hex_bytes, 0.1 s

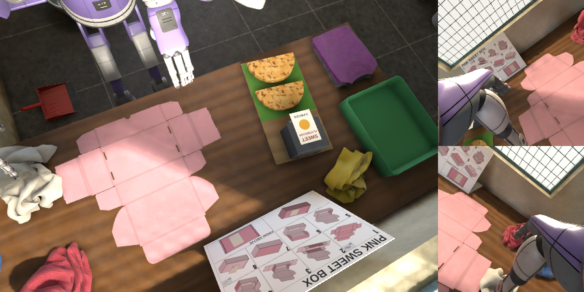R -429 566 139, 0 100 0, 42 0 -91, 72, tips 15 -12 123, 16 105 124, 6 43 77, -10 39 69. L -76 531 358, 0 100 0, -42 0 91, 96, tips 15 12 123, 21 -106 124, 4 -106 125, -13 -107 122. Base. Camera 843, 8 96 27, 100 -8 0

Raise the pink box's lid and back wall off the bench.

80080080080080080040E80080080080080080080080080080080080081B7E68077F6811800000800800800800800800800800800800800800800800800
